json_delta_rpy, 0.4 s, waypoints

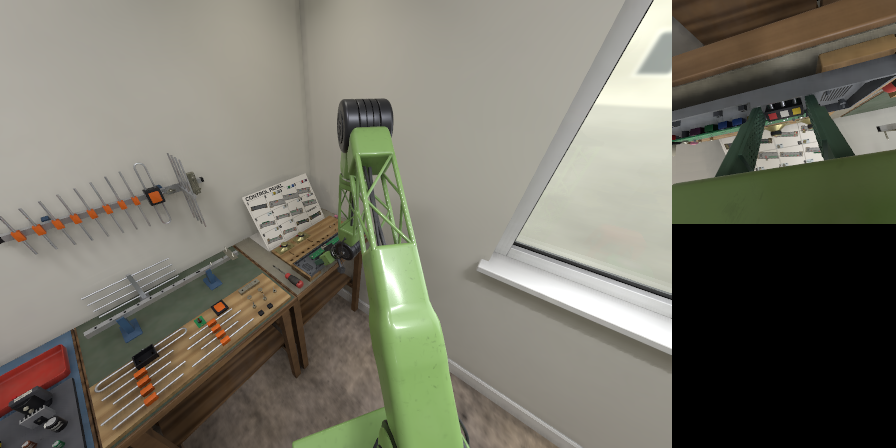R 805 17 16, 58 38 -72, -55 83 0, 53. Base. Camera 25 170 761, 79 -23 -56, -28 -96 0

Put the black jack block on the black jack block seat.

{"arm": {"position": {"x": 1.4, "y": 2.2, "z": -1.3}, "rotation": {"roll": -1.2, "pitch": 1.7, "yaw": 0.1}}}
